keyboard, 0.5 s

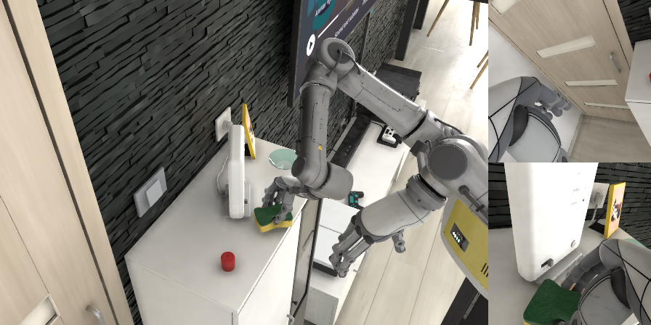R 74 939 860, -40 91 -14, -33 0 94, 42, tips 13 19 135, 25 76 136, 6 77 136, -12 74 132. L 221 677 522, 0 100 0, 96 0 29, 104, tips 9 10 133, 25 -112 135, 6 -113 135, -11 -113 131. Camera 987, 0 66 75, 100 0 0

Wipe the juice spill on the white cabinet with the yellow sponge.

R> a1 s1 x15
